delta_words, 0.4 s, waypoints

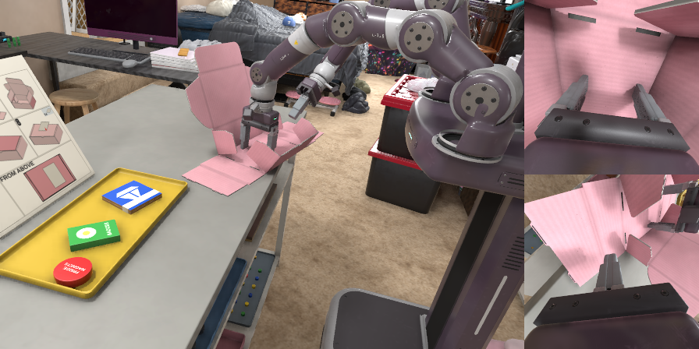R 149 426 1239, -52 70 -49, -38 -70 -60, 0. L 31 468 1026, 0 100 0, -83 0 55, 80. Base. Camera 1283, 5 47 88, 100 -10 0

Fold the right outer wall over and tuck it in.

R right 58 down 20 away 39 cw 2 tipleft 2 L down 5 tipaway 0
